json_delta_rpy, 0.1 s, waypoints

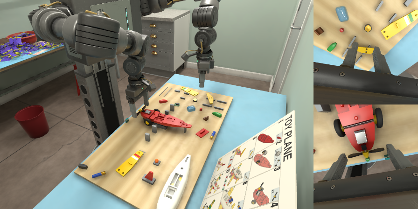R 360 -108 864, 2 0 -100, 19 -98 0, 88. L 502 164 918, 0 0 -100, -53 85 0, 34. Camera 883 -587 1364, -55 62 -56, 77 64 -4

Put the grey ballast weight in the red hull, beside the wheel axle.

{"right": {"position": {"x": -0.4, "y": -2.1, "z": 14.9}, "rotation": {"roll": -0.1, "pitch": 0.4, "yaw": 0.0}}, "left": {"position": {"x": -0.3, "y": -0.1, "z": 0.3}, "rotation": {"roll": -0.1, "pitch": -0.1, "yaw": -0.6}}}
